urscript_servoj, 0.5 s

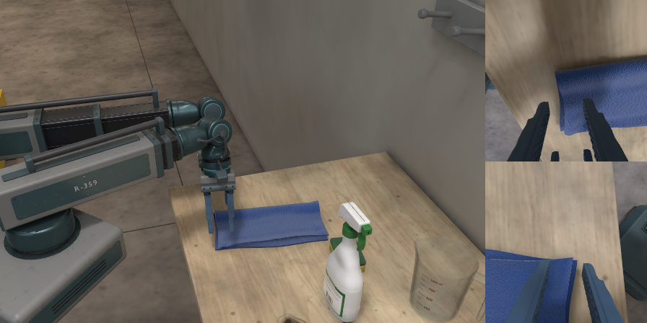R joints 28 7 2 -16 -97 -64, 356 -406 67, -24 -19 -95, -58 81 -2, 38. L joints -46 108 138 18 -91 -97, 440 -345 67, -24 -19 -95, 60 -80 1, 39. Torso joints 705. Camera -426 -913 880, 72 41 -56, 49 -87 -1
servoj([0.4814, 0.007, 0.002, -0.2878, -1.6946, -1.1164]) # right
rq_move(134) # right
servoj([-0.8094, 0.108, 0.138, 0.3110, -1.5929, -1.6914]) # left
rq_move(131) # left
set_torso([0.705])

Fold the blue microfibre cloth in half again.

servoj([0.4847, 0.006, 0.002, -0.2453, -1.6833, -1.0712]) # right
servoj([-0.8193, 0.110, 0.140, 0.2936, -1.6001, -1.7244]) # left
